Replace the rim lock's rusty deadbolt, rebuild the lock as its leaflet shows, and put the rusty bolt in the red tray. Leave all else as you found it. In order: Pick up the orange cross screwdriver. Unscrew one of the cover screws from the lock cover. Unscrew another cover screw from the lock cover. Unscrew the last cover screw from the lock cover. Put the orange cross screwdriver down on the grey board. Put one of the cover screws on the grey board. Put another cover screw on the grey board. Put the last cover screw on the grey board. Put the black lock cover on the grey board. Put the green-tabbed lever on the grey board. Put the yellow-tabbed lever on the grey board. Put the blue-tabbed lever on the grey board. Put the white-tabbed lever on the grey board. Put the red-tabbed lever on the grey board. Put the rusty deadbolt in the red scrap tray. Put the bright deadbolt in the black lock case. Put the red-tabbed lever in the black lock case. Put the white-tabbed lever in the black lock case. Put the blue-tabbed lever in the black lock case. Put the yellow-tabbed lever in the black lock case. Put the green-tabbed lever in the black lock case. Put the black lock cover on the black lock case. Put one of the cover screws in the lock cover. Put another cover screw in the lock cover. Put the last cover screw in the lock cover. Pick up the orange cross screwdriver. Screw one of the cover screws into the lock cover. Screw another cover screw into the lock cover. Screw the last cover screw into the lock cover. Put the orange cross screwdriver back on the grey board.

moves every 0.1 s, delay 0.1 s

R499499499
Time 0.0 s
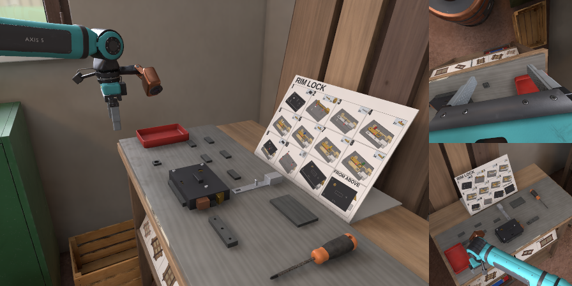C524 R422584476500600500460500592110

R501499498
R503499496
R508499492
R513500488
R519501482
R524502477500500500497
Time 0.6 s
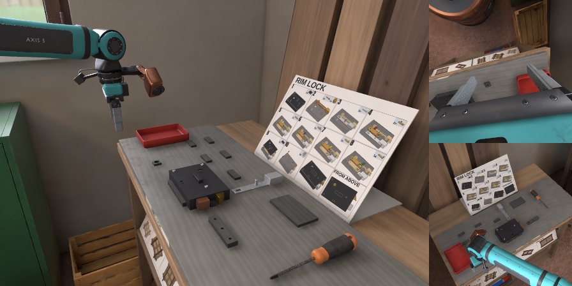C524 R424584474500600500460500592110

R529502473
R533502471500499500496
R536503469
R538503466
R539504465
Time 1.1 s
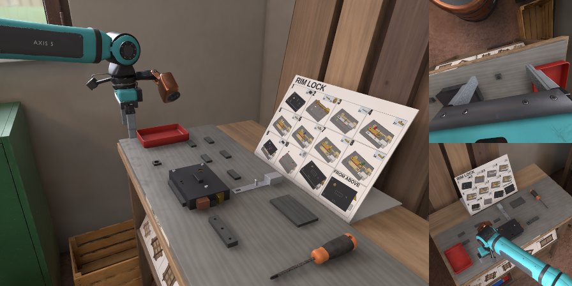C524 R437585464499600500459499591106

R540504464500500499497
R541505465
R542505466
R541506467
R539505468
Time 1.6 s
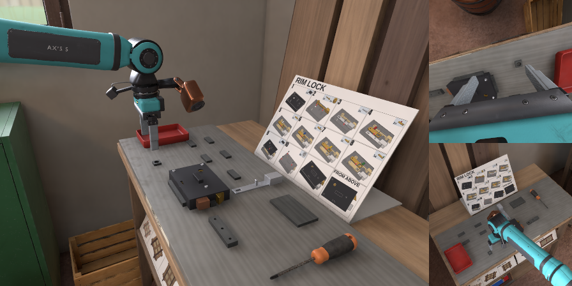C524 R455588449499600501459499591103

R536504470
R532502473499499499497
R528502477499499499507
R523502480
R517501485
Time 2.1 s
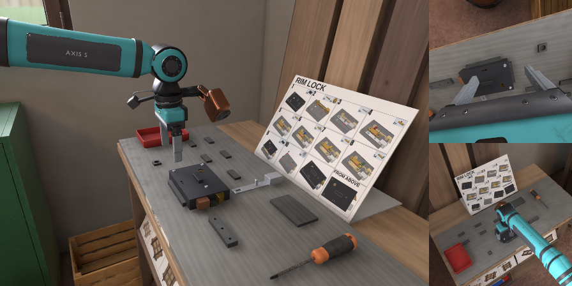C524 R471590436500600500458500591100

R512500489
R507499494500500500500
hold
hold
R499499499
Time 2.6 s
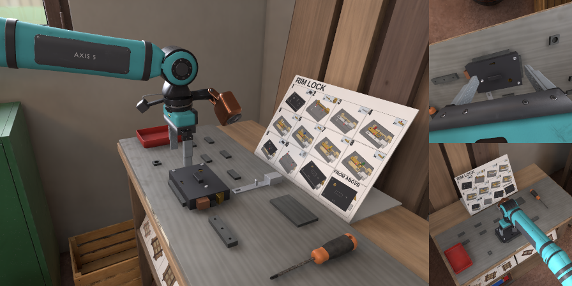C524 R477591432500600500458500591100

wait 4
R498498499
hold
hold
R499498500
hold
hold
R502499496500500500503
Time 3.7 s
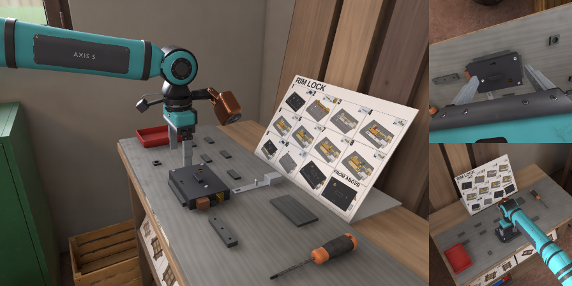C524 R477590432500600500458500591100

R507500492500500500496
R515500485
R522501480500500500496
R530501474
R535501469500499500496
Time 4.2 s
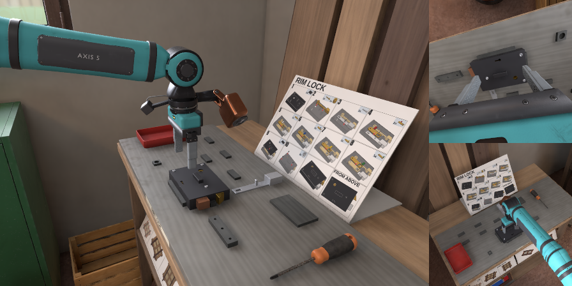C524 R481591427500600500458500591092

R539502466
R541503464500499499496
R542505465
R540505467499500499497
R535504470
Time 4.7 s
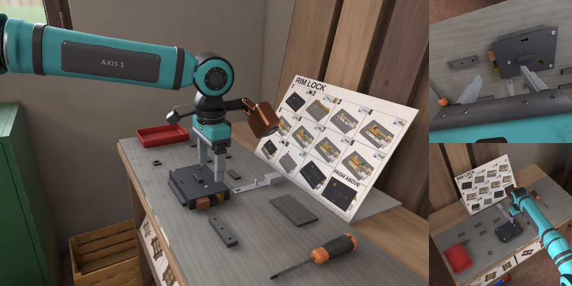C524 R499592413500600501457499590084

R530502474
R522500480500499500500
R515501486
R508500492
hold
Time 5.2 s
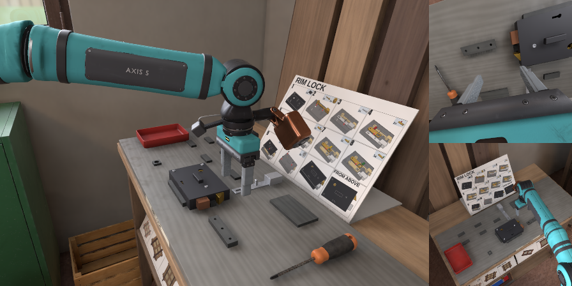C524 R512594403499600501457499590081

hold
hold
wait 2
R498498501
hold
hold
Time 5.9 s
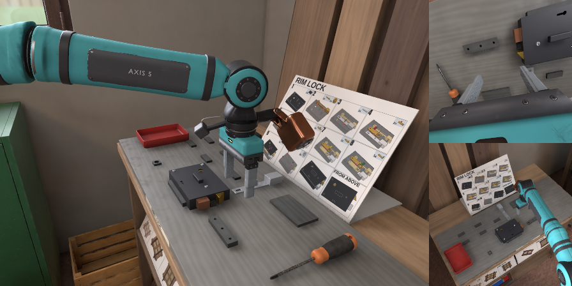C524 R512594402500600500456499590081

R499499501
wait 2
R501499498500500499503
R504499495500500499497
R510500489
R515502485500501500495
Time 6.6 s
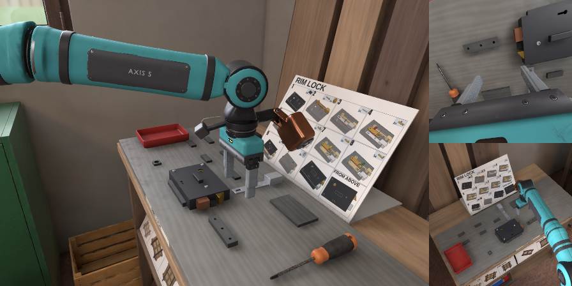C524 R513594401500600500456500590080

R522503480
R528502476500501500497
R532504473
R535505471500500500497
R536506470
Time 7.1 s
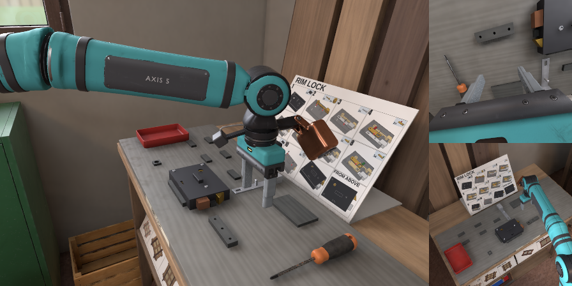C524 R524596393500600501457499590072

R536505470499500500497
R535504469
R533503468
R531502469500501499500
R528501472500501499496
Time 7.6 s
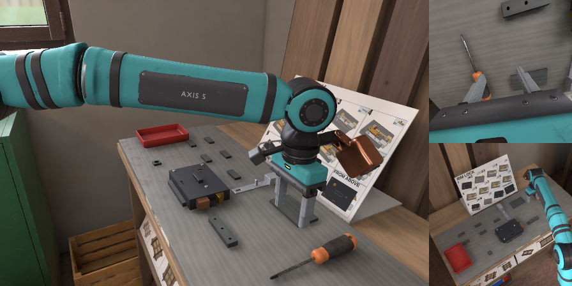C524 R540598379499600500457500590066

R524502477
R521502481
R516502486
R511500490
R505499494
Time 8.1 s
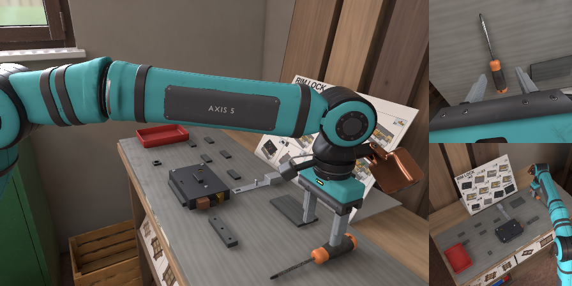C524 R551600369500600500458500591062

R501498498
hold
hold
R502503501500500500503
R506508501500500500494
R511515502
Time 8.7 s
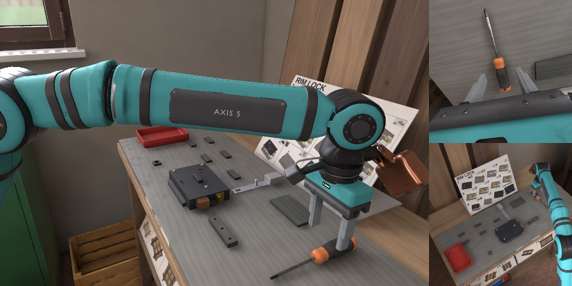C524 R553600367500600500458500591065

R514519502500500500497
R513517502
R509513502
R504510502
R501509502
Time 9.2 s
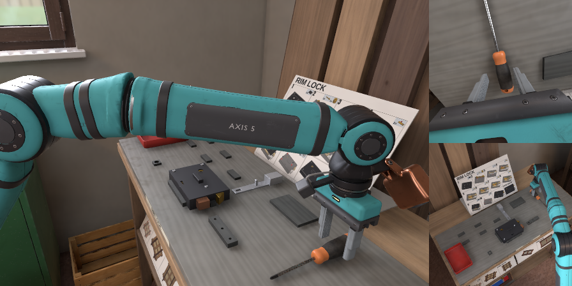C524 R558608368500600500458500591054

R499509501
R499510500500500500503
R499510500
R499508501500500500495
R499504501
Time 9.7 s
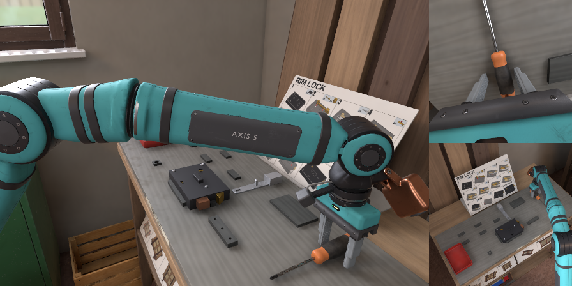C524 R559613368500600500458500591057

hold
hold
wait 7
R498499502500500500495
R498499503500500500490
R498499504
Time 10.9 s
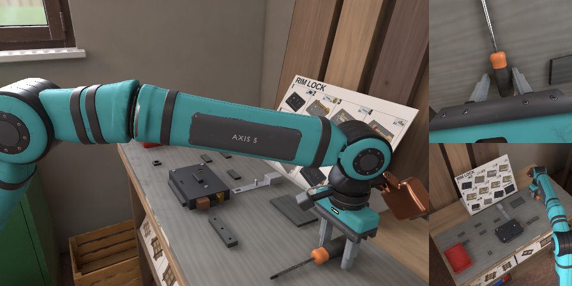C524 R559614369500600500458500591042

R498499504
hold
R498499502500500500460
R499499500500500500460
R499500500500500500490
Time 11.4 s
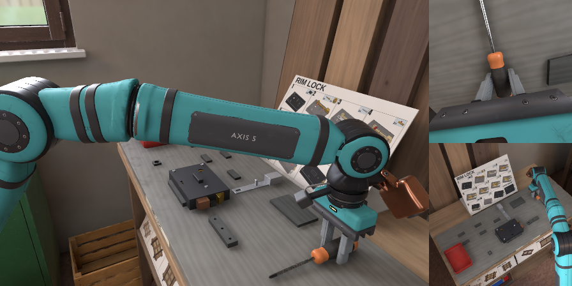C524 R558614370500600500458500591033

R499499500500500500490
R499499500500500500490
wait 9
R498496501
R497492501500501500500
R496484500500502500500
R495477500500504499500
R493476499500508500500
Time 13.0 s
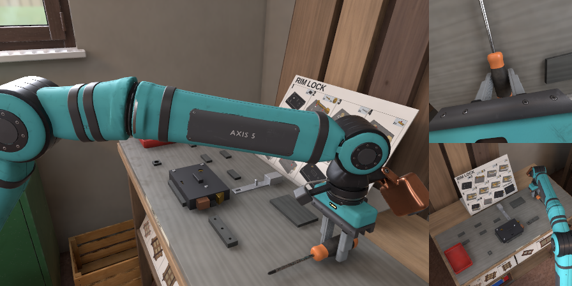C524 R558611369500600500460500592033

R491480498500512500500
R489487497500516500500
R487492497500519500500
R485495497500521500500
R485496497500521500500
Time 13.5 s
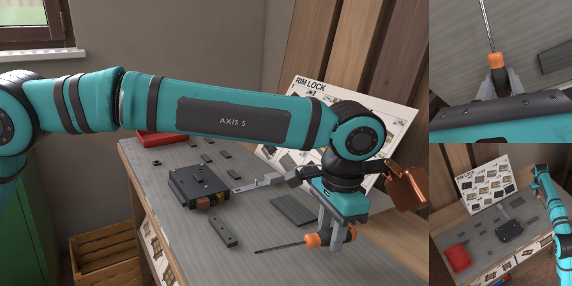C524 R554605368500600501481499598033

R485497496499521500500
R485497495499521500500
R484496496499521500500
R484496496500521500500
R484496497500521500500
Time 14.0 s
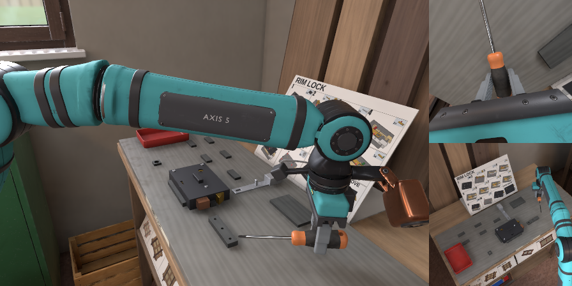C524 R548604366500600500514500599033

R484496497500521500500
R484496497500522500500
R485496496500522501500
R485496496500521501500
R486496497500521500500
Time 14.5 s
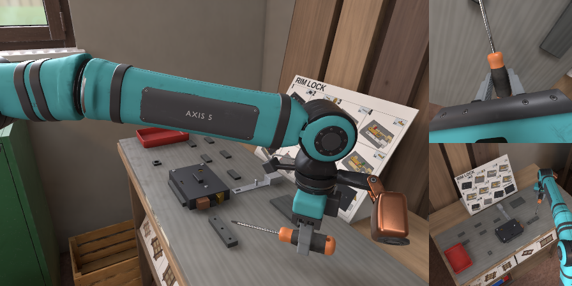C524 R541603364500600500546500589033

R485497497500521500500
R484498496500521500500
R484497496500521500500
R484498496500521500500
R485497497499522500500
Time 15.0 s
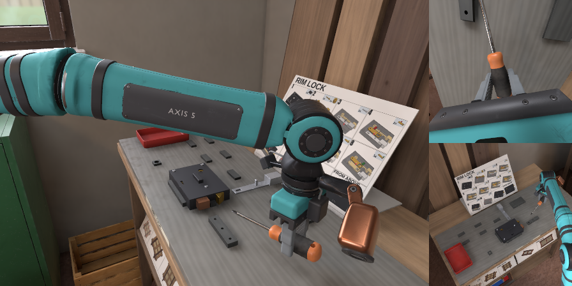C524 R535603363500600500572499570033

R485497497499522501500
R485497496500521501500
R486498496500521500500
R485500496500521500500
R485500497500521500500
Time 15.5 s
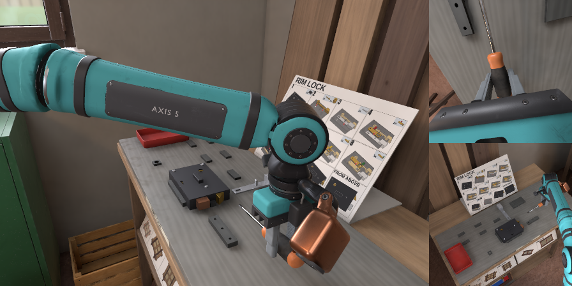C524 R529603361500600500591500542033

R485500497500521500500
R485500498500521500500
R485500498500522500500
R485500498500522500500
R485500497500521500500
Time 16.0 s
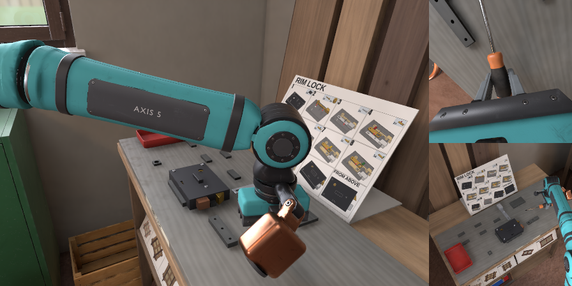C524 R523604359500600500599500510033

R486500496500521500500
R485500496500521500500
R485499496500521500500
R484499497500521500500
R484500497500521501500
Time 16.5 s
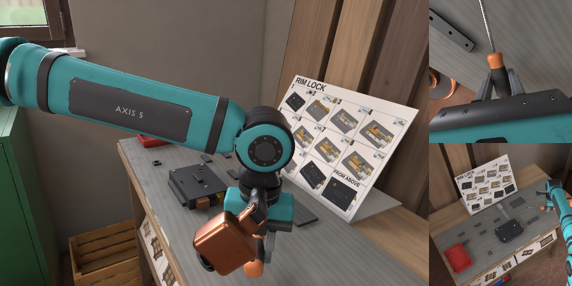C524 R517604357500600500597500477033

R484500497500522501500
R484500496500522500500
R485500496500521500500
R486500496500521500500
R486501497500521500500
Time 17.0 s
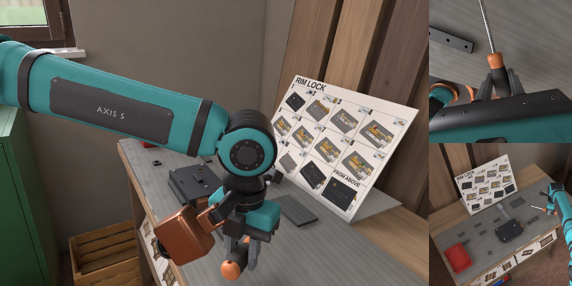C524 R510605355500600500584500447033

R485501497500521500500
R484501497500521500500
R484501496500521500500
R485501497500520500500
R486500497500519500500
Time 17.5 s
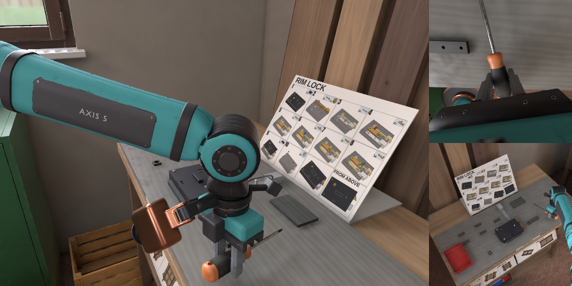C524 R504607354500600500563500422033

R489501498500516500500
R492501499500513500500
R495500500500508500500
R496499500500505500500
hold
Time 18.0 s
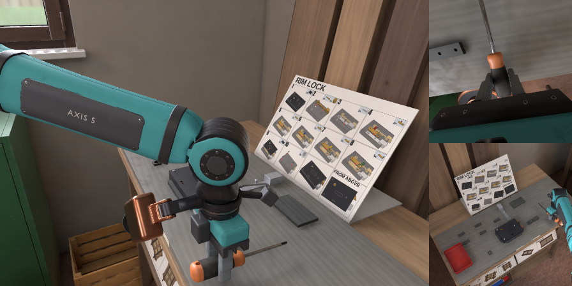C524 R501607353499600500545500411033

hold
R498499501500501499500
hold
hold
R499498500
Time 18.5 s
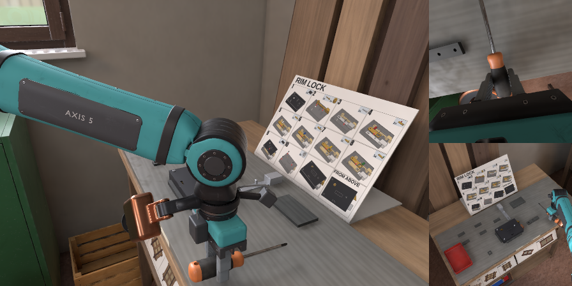C524 R500608353500600500543500410033

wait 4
R499500501
R499502501
R499505501
R499508501
R499510501
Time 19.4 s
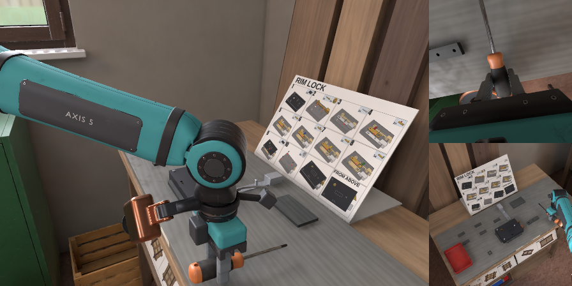C524 R500609353500600500543500410033

R499511501
R499509500
R499506500
R499503500
R499501500500500500514
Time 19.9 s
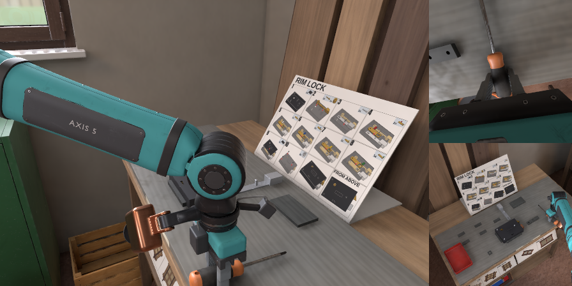C524 R500614353500600500543500410033

R499499500500500500512
hold
hold
R499499501500500500519
hold
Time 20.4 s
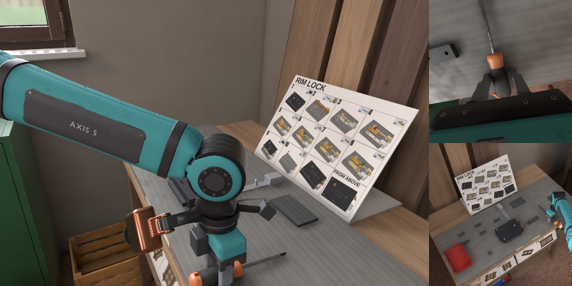C524 R500614353500600500543500410045

hold
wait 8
R499498500500500499500
R499498500501500498500
R499497500502500496500
R499496501503500494500
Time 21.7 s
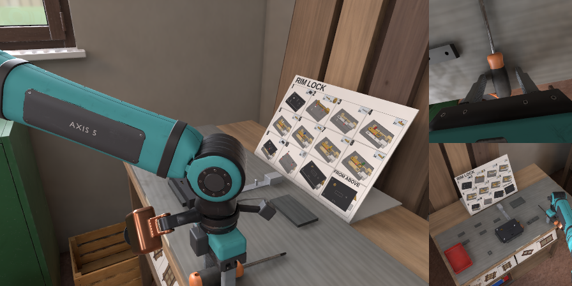C524 R500614353501600500543500410064

R499495501504500492500
R499494501504500490500
R499493500505500488500
R499492500506500487500
R499494500507500486500
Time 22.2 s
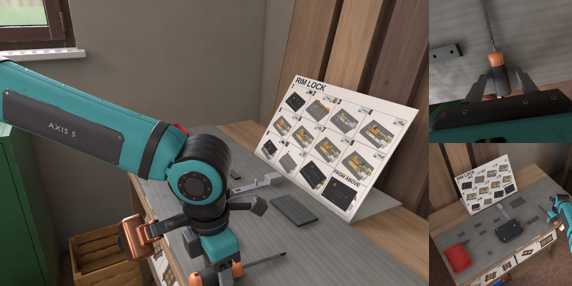C524 R501613353513599506543500410064

R499495500507500485500
R499497500506500485500
R498496500506500486500
R498498500506500486500
R498497500507500486500
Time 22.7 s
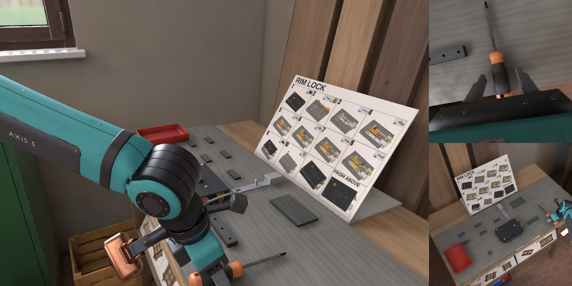C524 R501611353533593516543500410064

R498497500507500486500
R498497501507500486500
R498497501507500485500
R497497500506500485500
R497497500506500486500
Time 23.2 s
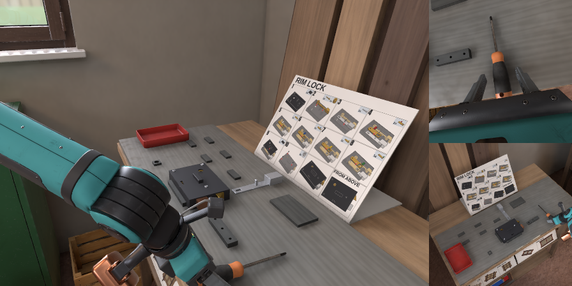C524 R500610353552581525544500410064

R497496500506500486500
R497496499507500486500
R497497499507500486500
R498498499507500486500
R498498500507500486500
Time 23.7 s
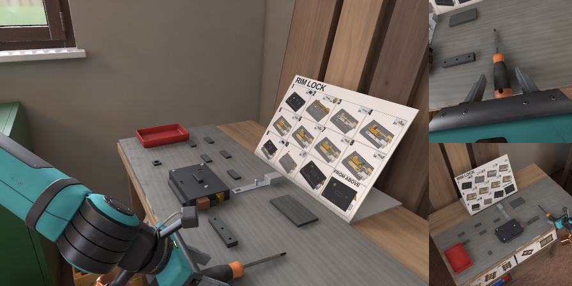C524 R500610353568565533544500410064

R498499500506500486500
R498499500506500485503
R498500500506501485500
R499500500507501485497
R498499500507500486500
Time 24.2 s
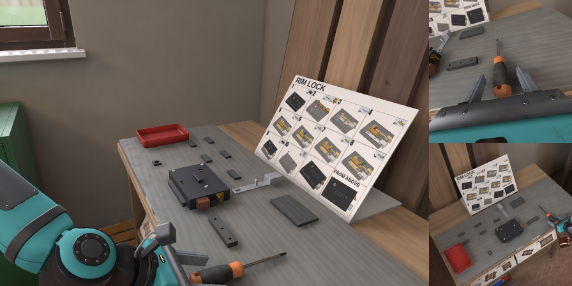C524 R499610353580546539543500410067

R498499500507500486500
R498499500507500486500
R498499500506500486500
R498498499506500486500
R497498499505500488503
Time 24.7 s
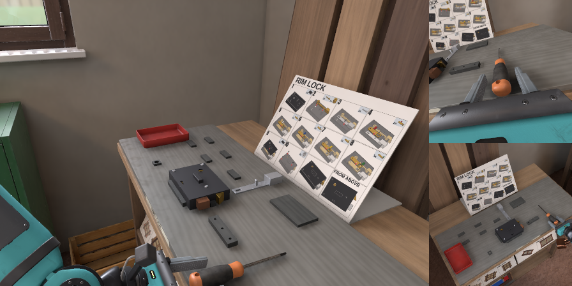C524 R499610353588523542543500410062

R497498499505500490500
R497498500504500492495
R498499501503500494500
R499499501502500496500
hold
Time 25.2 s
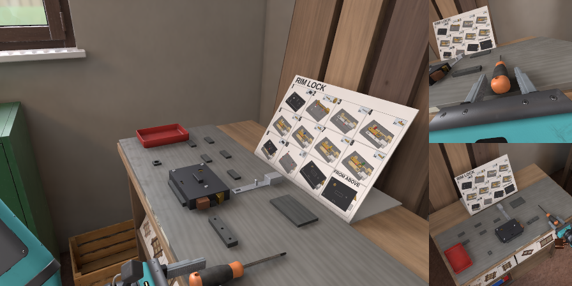C524 R498610352590507543543500410060

hold
hold
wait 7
R500499501500500499497
R502499502500500499491
R505499504
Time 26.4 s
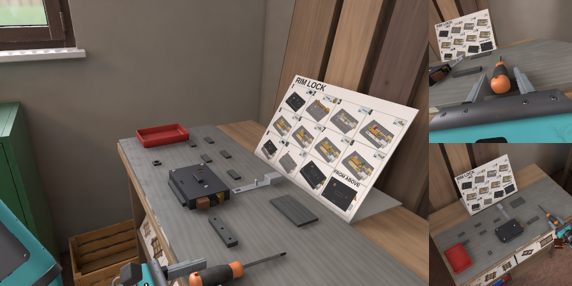C524 R499610352590505543543500410051

R506498505500500500494
R507499505
R507500504500500500497
R506500503
R504499502
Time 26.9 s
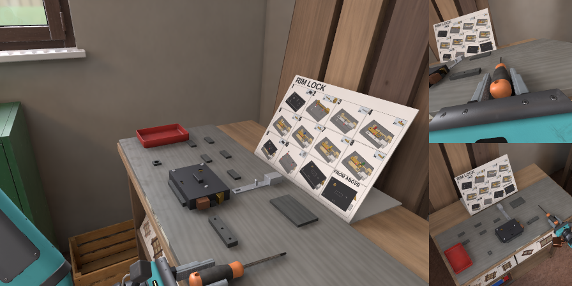C524 R502610354590505543543500410042

hold
hold
R499499501500500500460
R499499501500500500460
R499498501500500500490
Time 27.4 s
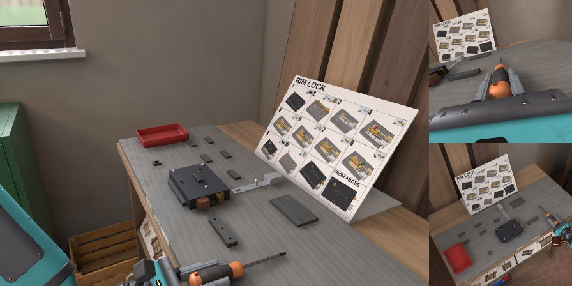C524 R503610354590505543543500410033

R499498501500500500490
R499499501500500500490
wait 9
R498496500499500500500
R498492499499500501500
R497484499499500502500
R496476499498500503500
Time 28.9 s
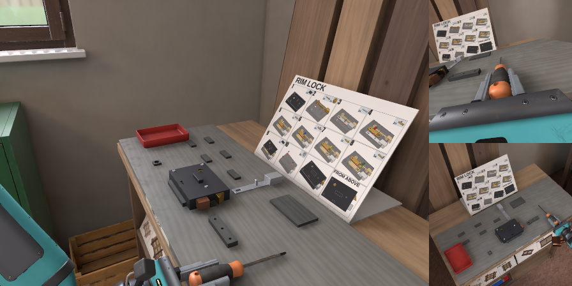C524 R503610354590506543543500410033

R495471503497499505500
R494469506496499507500
R494471513495498511500
R495473518493498513500
R495475521492498514500
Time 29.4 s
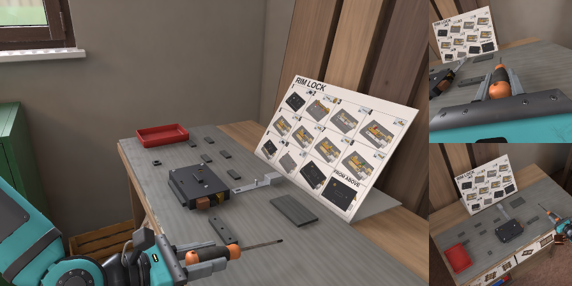C524 R501599356588516544544500410033

R495476521492498514500
R494476519492498515500
R494474518492498515500
R494473517492498515500
R494473518492498515500
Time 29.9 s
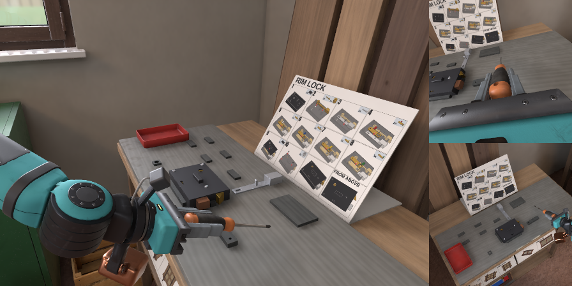C524 R499589365580541543547500412033

R494477521492498515500
R495481526492497515500
R496483530491497514500
R496484533491497514500
R496485534491497514500
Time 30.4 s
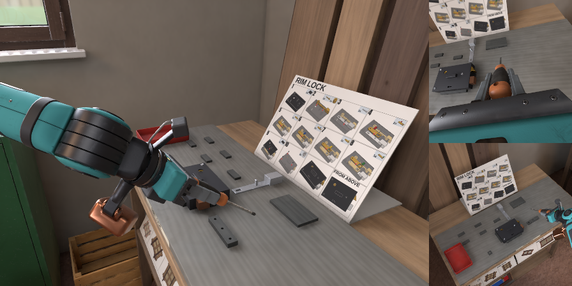C524 R497580375567564539551500414033

R496485533491497514500
R496485532491497514500
R496485532491497515500
R496485533491497515500
R497485534492496515500
